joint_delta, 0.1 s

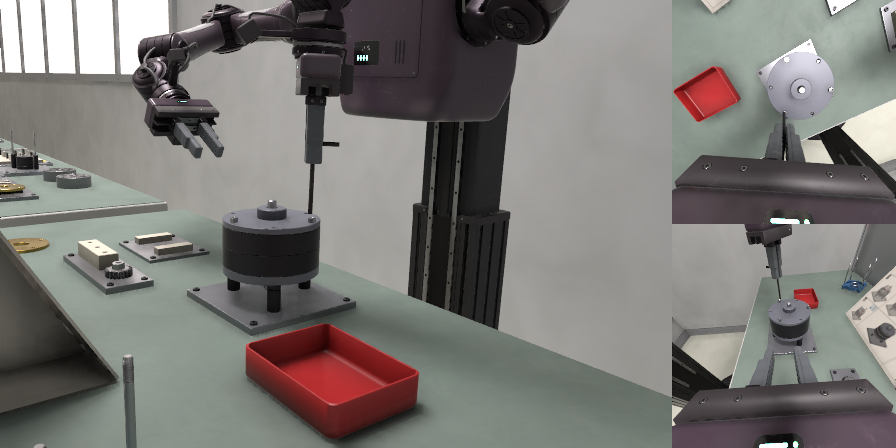R joints 79 83 -97 122 -33 37 49, 386 -137 192, 0 88 -47, 100 0 0, 28. L joints 134 34 -124 128 -63 22 -35, 377 127 211, 2 1 -100, -56 -83 -2, 5. Torso joints 779. Base. Camera 855 725 293, -64 -74 -22, -76 65 4

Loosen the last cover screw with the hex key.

L497499499501501496501495 B500500500
